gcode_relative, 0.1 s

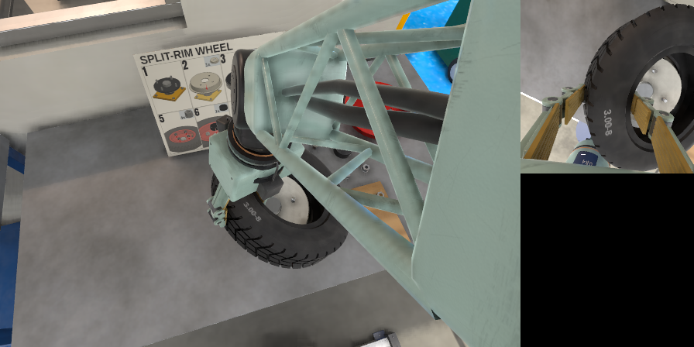R 631 -111 996, 1 16 -99, -1 -99 -16, 88. Base. Camera 450 -39 1575, 35 -23 -91, -52 -85 1

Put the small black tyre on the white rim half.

G91 G1 X0.4 Y5.5 Z-7.2 A-2.0 B0.0 C0.0 S49.6
